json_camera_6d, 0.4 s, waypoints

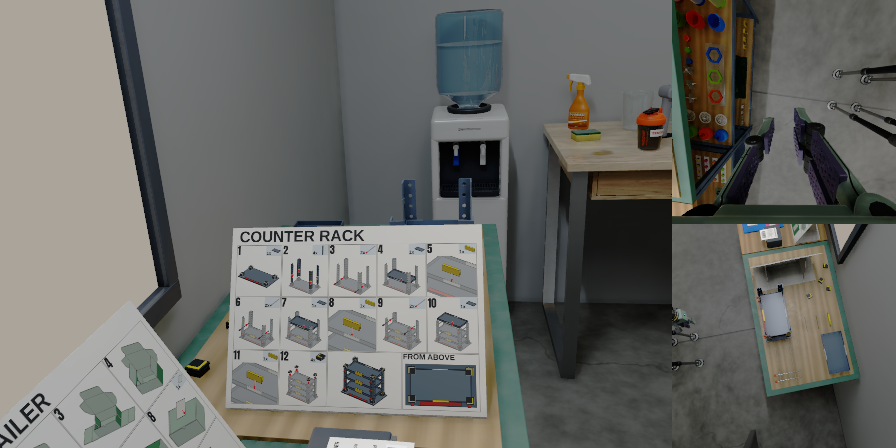R 673 -19 1154, 3 92 40, 100 0 -7, 24. Base. Camera 627, -7 -94 -33
{"arm": {"position": [0.673, -0.019, 1.154], "rotation": [0.060, -0.403, 0.913, 0.998, 0.001, -0.066], "gripper": 0.024}, "base": [0.000, 0.000, 0.000]}

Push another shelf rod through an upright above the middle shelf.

{"arm": {"position": [0.617, -0.020, 1.262], "rotation": [-0.295, -0.592, 0.750, 0.935, -0.017, 0.354], "gripper": 0.024}, "base": [0.000, 0.000, 0.000]}
